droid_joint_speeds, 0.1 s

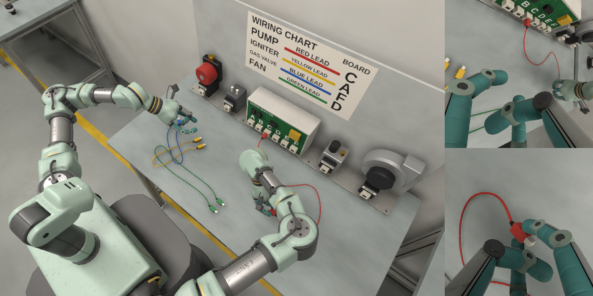R joints 92 20 -106 91 133 -132 25, 502 -192 925, -6 -51 -86, -8 86 -50, 23, tips 0 28 102, 14 5 150, -15 7 149. L joints 84 69 -75 126 95 -58 -144, 510 209 1078, 55 -53 -64, 50 -41 77, 36, tips 0 -29 102, 21 -12 147, -21 -12 147. Torso joints 376. Base. Camera 163 -315 1896, 35 39 -85, 71 -71 -3

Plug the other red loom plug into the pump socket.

[-0.13, -0.15, 0.27, -0.65, 0.68, 0.43, 0.00, 0.94, 0.000, 0.000, 0.000, 0.000, 0.000, 0.000, 0.000, 0.000, 0.000, -0.03, -0.03, -0.01, -0.02, -0.05, 0.02, 0.01, 0.75, 0.000, 0.000, 0.000, 0.000, 0.000, 0.000, 0.000, 0.000, 0.000, 0.000, 0.000, 0.000, 0.00]
